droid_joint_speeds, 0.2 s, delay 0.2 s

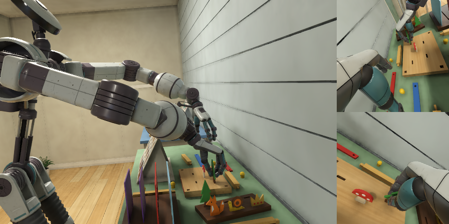R joints 86 32 -100 91 33 -60 82, 774 -70 835, 2 0 -100, 100 -4 2, 1, tips 22 48 154, 29 68 154, 6 71 154. L joints 108 44 -121 75 137 -38 -61, 797 256 934, 0 0 -100, -43 90 0, 119, tips 21 14 152, 30 -130 154, 6 -130 154. Torso joints 534. Base. Camera 555 -1224 1252, 4 99 -11, 100 -5 -9

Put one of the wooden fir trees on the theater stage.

[-0.02, -0.02, 0.00, -0.03, -0.02, 0.01, 0.00, 1.00, 0.000, 0.000, 0.000, 0.000, 0.000, 0.000, 0.000, 0.000, 0.000, 0.00, 0.00, 0.00, -0.01, 0.00, 0.00, 0.00, 0.00, 0.000, 0.000, 0.000, 0.000, 0.000, 0.000, 0.000, 0.000, 0.000, 0.000, 0.000, 0.000, 0.00]
